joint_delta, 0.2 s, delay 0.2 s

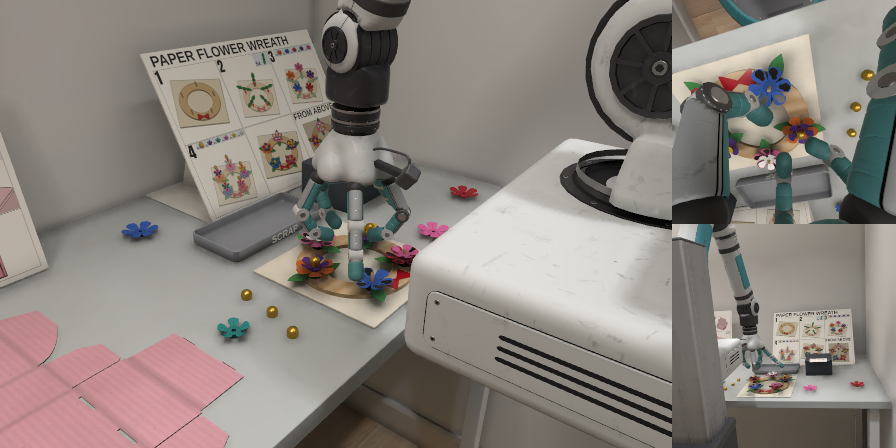R joints 11 19 138 2 23 -33, 402 -63 85, 0 1 -100, 93 36 0, 45, tips 0 -31 133, 112 -36 129, 18 25 133, -18 25 133, -112 -37 130. Torso joints 705. Base. Camera 16 496 442, 53 -72 -45, -80 -60 3

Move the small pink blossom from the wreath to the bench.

R643529499487470239501t500499500i500500500m500499500r500500500l498499498 B500500500
